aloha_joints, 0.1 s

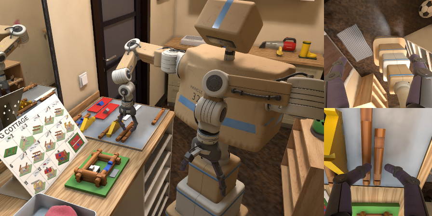R joints 92 102 -121 133 -67 -20 2, 142 -469 53, 0 -1 -100, -42 91 0, 26, tips 0 -21 146, 0 21 147. L joints 119 19 -101 101 -84 25 -99, 374 163 274, 0 0 -100, 0 -100 0, 126, tips 0 75 146, 0 -74 147. Torso joints 520. Base. Camera 908 480 841, -65 -60 -48, -69 72 3
[2.070, 0.335, -1.754, 1.766, -1.462, 0.442, -1.728, 1.00, 0.000, 0.075, 0.146, 0.000, -0.074, 0.147, 1.610, 1.776, -2.113, 2.319, -1.177, -0.356, 0.036, 0.20, 0.000, -0.021, 0.146, 0.000, 0.021, 0.147, 0.520, 0.000, 0.000, 0.000]

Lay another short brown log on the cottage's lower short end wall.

[2.069, 0.335, -1.754, 1.768, -1.462, 0.441, -1.726, 1.00, 0.000, 0.075, 0.146, 0.000, -0.074, 0.147, 1.574, 1.781, -2.105, 2.309, -1.147, -0.358, 0.020, 0.20, 0.000, -0.021, 0.146, 0.000, 0.021, 0.147, 0.520, 0.000, 0.000, 0.000]
